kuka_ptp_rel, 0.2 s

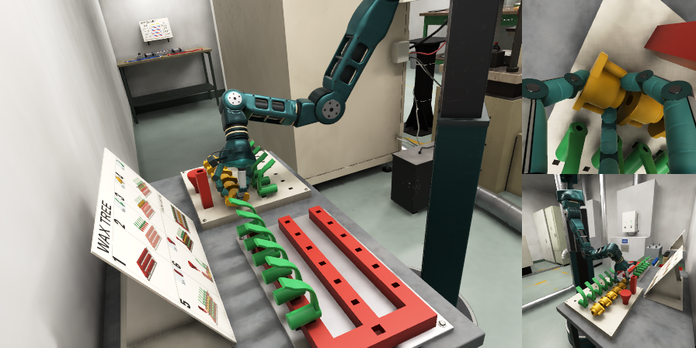R joints -37 25 83 40 -100 87, 417 340 906, 17 13 -98, 72 -70 3, 34, tips 0 -30 152, 20 12 151, -20 11 151. Torso joints 746. Base. Camera -57 1035 1369, 43 -78 -44, -90 -43 -13

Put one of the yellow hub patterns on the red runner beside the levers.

GRIP(18.9)
SET_index({index_x -0.1, index_y -1.0, index_z -0.8})
SET_middle({middle_x -1.0, middle_y -1.0, middle_z -0.7})
